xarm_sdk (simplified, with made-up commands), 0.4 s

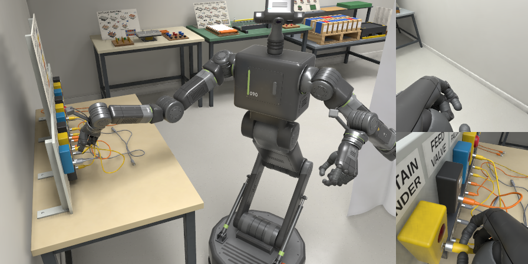R 623 -513 166, 45 -19 -87, -60 -78 -15, 1, tips 15 35 105, 20 58 108, 6 45 62, -10 43 56, -22 42 51. L 365 355 234, 29 -48 -82, -86 -50 -1, 11, tips 17 -28 107, 17 -66 108, 7 -43 74, -10 -41 66, -21 -40 59. Base. Camera 1275 562 880, -70 -52 -48, -59 81 -2
right.set_servo_cartesian([622.9, -513.2, 165.8, -170.6, -27.8, -42.1])
right.set_gripper_position(11)
right.move_thumb(15.0, 35.0, 105.2)
right.move_index(19.8, 57.7, 108.4)
right.move_middle(6.4, 44.8, 62.4)
right.move_ring(-10.0, 43.3, 55.7)
right.move_little(-21.8, 41.6, 51.0)
left.set_servo_cartesian([365.3, 355.4, 234.4, -179.2, -34.4, -60.1])
left.set_gripper_position(102)
left.move_thumb(17.4, -28.0, 106.8)
left.move_index(17.3, -65.9, 108.0)
left.move_middle(6.5, -43.0, 74.3)
left.move_ring(-9.8, -40.5, 66.2)
left.move_little(-20.9, -39.6, 59.2)
base.move(0.0, 0.0, 0.0)

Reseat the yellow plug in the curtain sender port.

right.set_servo_cartesian([630.0, -516.2, 166.5, -170.2, -29.9, -42.1])
right.set_gripper_position(0)
right.move_thumb(19.5, 51.0, 96.8)
right.move_index(22.2, 40.8, 97.2)
right.move_middle(6.4, 44.8, 62.3)
right.move_ring(-10.1, 43.6, 55.4)
right.move_little(-21.3, 41.1, 51.4)
left.set_servo_cartesian([365.3, 355.5, 234.3, -179.2, -34.4, -60.1])
left.set_gripper_position(103)
left.move_thumb(18.1, -27.2, 106.3)
left.move_index(17.1, -65.7, 108.0)
left.move_middle(6.5, -43.1, 74.4)
left.move_ring(-9.9, -40.4, 66.8)
left.move_little(-21.4, -39.6, 58.7)
base.move(0.1, 0.0, 0.0)
